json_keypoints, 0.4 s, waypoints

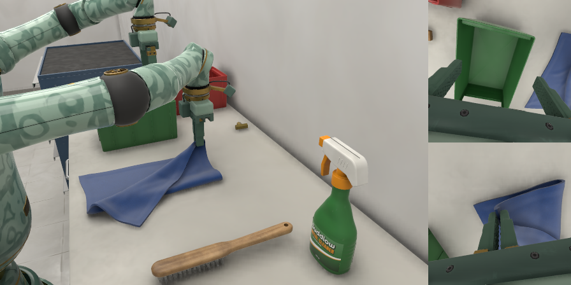R 590 12 947, -1 0 -100, 0 -100 0, 5. L 520 234 1088, 0 0 -100, 0 -100 0, 110. Camera 349 -751 1351, 31 83 -46, 93 -36 -3
{"right": {"points": [591.1, 11.9, 1067.2, 589.7, 24.3, 947.1, 589.6, -1.0, 947.2]}, "left": {"points": [520.0, 234.2, 1207.5, 519.9, 169.2, 1087.5, 519.7, 299.2, 1087.5]}}

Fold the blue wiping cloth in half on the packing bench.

{"right": {"points": [590.8, 35.5, 1025.3, 590.3, 49.0, 905.3, 590.3, 22.4, 905.3]}, "left": {"points": [519.8, 233.8, 1207.5, 519.8, 168.8, 1087.5, 519.6, 298.8, 1087.5]}}
